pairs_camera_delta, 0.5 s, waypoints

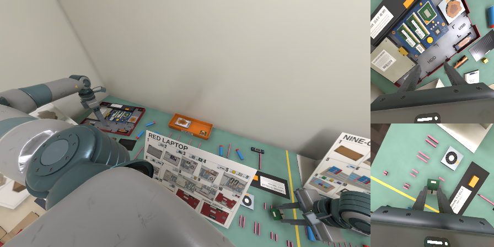R 396 368 501, -13 60 79, 0 -80 60, 32. L -542 -17 805, -1 75 66, 72 46 -51, 76. Base. Head 40 49. Camera 660, 0 -66 -75

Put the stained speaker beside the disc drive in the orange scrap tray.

R: position x=+0 y=+0 z=+0 grip=-31 | L: position x=-121 y=+1 z=+22 rotation rx=-0.6 ry=-23.3 rz=-19.3 | base forward=+0 left=+0 turn_left=+0.0
